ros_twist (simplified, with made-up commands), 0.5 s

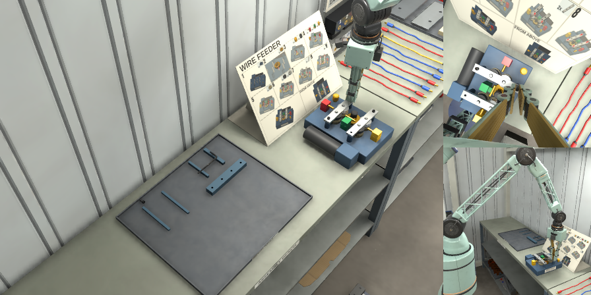R 698 -279 889, 0 0 -100, 33 -94 0, 8. Base. Camera 122 929 2099, 46 -46 -76, -73 -69 -3

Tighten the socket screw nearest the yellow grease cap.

twist: {linear: {x: 0.001, y: 0.000, z: 0.000}, angular: {x: -0.01, y: 0.00, z: -1.52}}
gripper: {position: 0.000}
cmd_vel: {linear: {x: 0.000, y: 0.000}, angular: {z: 0.000}}
